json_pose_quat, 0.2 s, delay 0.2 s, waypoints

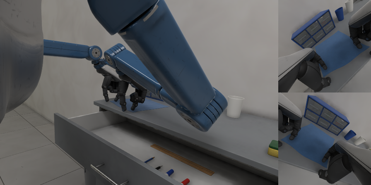R 671 -326 179, 0 11 -99, 56 -82 -9, 16, tips 21 39 177, 26 92 178, 5 61 105, -14 57 94, -30 55 85. L 839 -217 179, -9 4 -100, -56 82 8, 17, tips 21 -39 176, 26 -93 178, 5 -62 106, -14 -57 94, -30 -56 85. Camera -266 -347 449, 98 -3 -20, -1 -100 5
{"right": {"position": [0.671, -0.326, 0.179], "rotation": [0.052, -0.954, -0.294, -0.015], "gripper": 0.016, "thumb": [0.021, 0.039, 0.177], "index": [0.026, 0.092, 0.178], "middle": [0.005, 0.061, 0.105], "ring": [-0.014, 0.057, 0.094], "little": [-0.030, 0.055, 0.085]}, "left": {"position": [0.839, -0.217, 0.179], "rotation": [0.036, 0.296, -0.954, -0.033], "gripper": 0.017, "thumb": [0.021, -0.039, 0.176], "index": [0.026, -0.093, 0.178], "middle": [0.005, -0.062, 0.106], "ring": [-0.014, -0.057, 0.094], "little": [-0.030, -0.056, 0.085]}}

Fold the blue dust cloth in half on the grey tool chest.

{"right": {"position": [0.669, -0.326, 0.175], "rotation": [0.056, -0.955, -0.291, -0.012], "gripper": 0.017, "index": [0.018, 0.096, 0.178], "middle": [0.007, 0.062, 0.105], "little": [-0.030, 0.056, 0.085]}, "left": {"position": [0.839, -0.218, 0.173], "rotation": [0.036, 0.301, -0.952, -0.034], "thumb": [0.021, -0.039, 0.177], "index": [0.020, -0.095, 0.179], "middle": [0.007, -0.061, 0.105], "little": [-0.029, -0.056, 0.085]}}
